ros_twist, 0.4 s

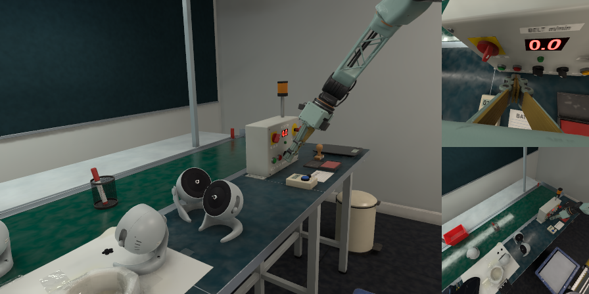R 996 -489 81, 48 22 -85, 0 -97 -26, 0. Base. Camera 453 665 441, 60 -76 -24, -79 -61 -5

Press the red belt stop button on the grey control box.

twist: {linear: {x: 0.040, y: -0.002, z: -0.005}, angular: {x: 0.01, y: -0.01, z: 0.02}}
gripper: {position: 0.000}
cmd_vel: {linear: {x: 0.000, y: 0.000}, angular: {z: 0.000}}
